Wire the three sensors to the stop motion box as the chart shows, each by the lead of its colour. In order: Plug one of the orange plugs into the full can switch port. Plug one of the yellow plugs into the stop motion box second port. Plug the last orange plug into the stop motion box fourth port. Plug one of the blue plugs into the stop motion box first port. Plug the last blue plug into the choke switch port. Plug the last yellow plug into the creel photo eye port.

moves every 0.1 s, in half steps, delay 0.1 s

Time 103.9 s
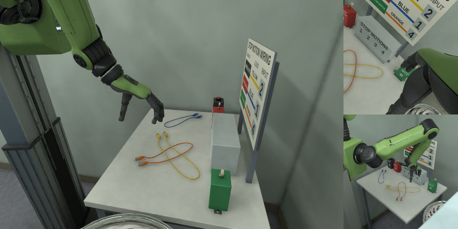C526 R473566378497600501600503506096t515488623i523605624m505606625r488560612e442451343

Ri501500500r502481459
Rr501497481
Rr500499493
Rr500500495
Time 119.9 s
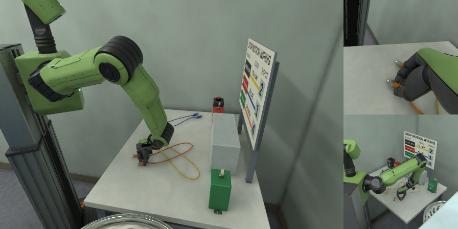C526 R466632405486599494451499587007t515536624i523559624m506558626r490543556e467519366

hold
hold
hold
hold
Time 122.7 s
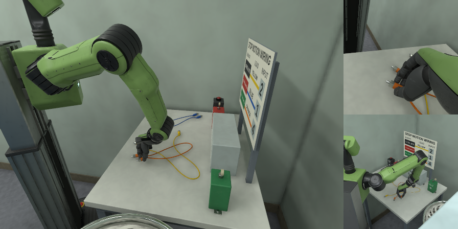C526 R466625405486599494451499587007t514536624i523558625m506558626r490543556e467512366

hold
hold
hold
hold
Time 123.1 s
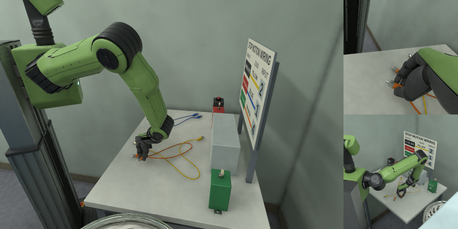C526 R466625405486599494451498587007t514536624i523558625m506558626r490543556e467512366

hold
hold
hold
R506490495506500501500
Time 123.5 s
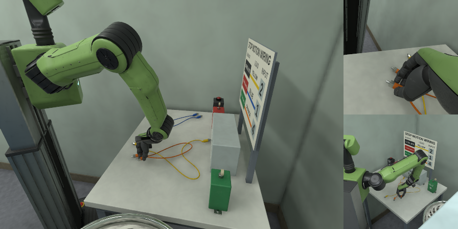C526 R466625405486599494451498587007t514536624i523558625m506558626r490543556e467512366

R513480489512500503500
R516476482520498500500
R516476480524494498500
R518478478527490492500
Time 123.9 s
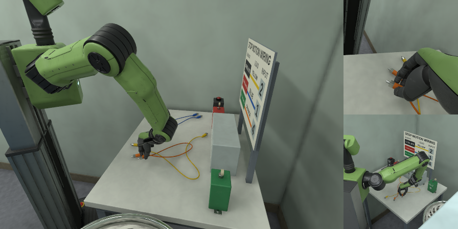C526 R469621403485599507449487585007t514536624i523558625m506558626r490543556e463514358

R518482478527486488500t501521492
R516488476527484484500
R516494476526484480500
R516496478524486478500
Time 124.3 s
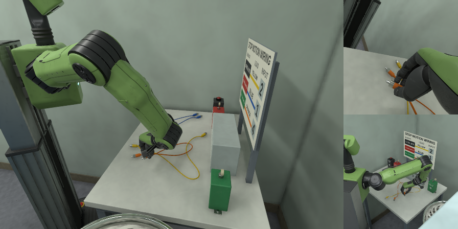C526 R474618399495597526439477575007t514536624i523558625m506558626r490543556e458517351

R514496481524486476500
R514498481522486474500
R514500481522486474500
R514502481520486474500
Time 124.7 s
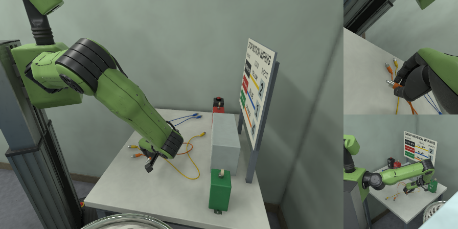C526 R477617396509590542427477564007t514536624i523558625m506558626r490543556e455520346

R514504483520488472500
R513502483518488472500
R511502483517488470500
R511502485517488470500
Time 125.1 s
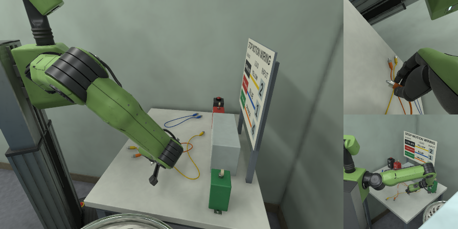C526 R481617393522580555418485555007t514536624i523558625m506558626r490543556e451524342

R511502485515488469500
R511502485513488469500
R509502487513486469500
R511502487513488469500
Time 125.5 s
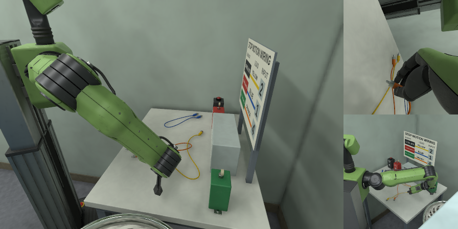C526 R483616390533567566411499546006t514536624i523558625m506558626r490543556e448526339

R511502487513488469500
R511502487511488469500
R511502487509488467500
R513502487509488467500t502521492i499492497
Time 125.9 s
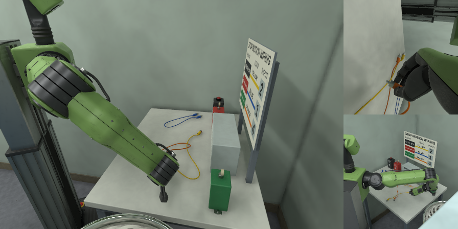C526 R486616388541552575409517538006t514536624i523558625m506558626r490543556e446528337

R511502487509488465500
R511504487507488465500
R513504487505490465500
R513502487505490467500
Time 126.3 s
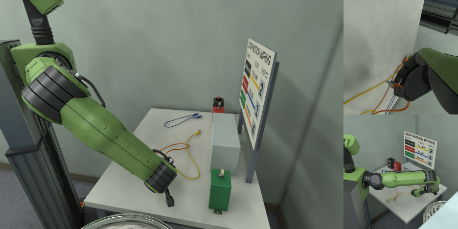C526 R489616385546537581413538532006t515536624i523558625m506558626r490543556e444530335

R513500487505488465500
R515502487503488466500
R515504485501490466500
R515504485499490466500
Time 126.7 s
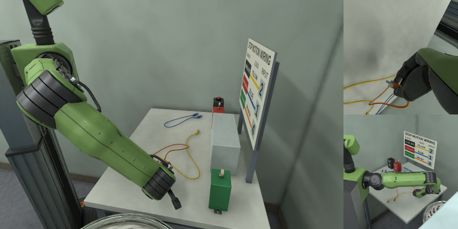C526 R491615382546524585423558526006t515536624i523558625m506558626r490543556e442532334

R514502483499490464500
R516500482497490464500
R516498482497490464500
R519498484495490464500
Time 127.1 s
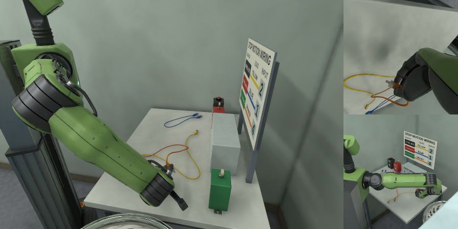C526 R495615379544513589438576520006t515536624i523558625m506558626r490543556e440533333

R519500484493490466500
R518500482491490467500
R518500480491490467500
R520502480489490467500
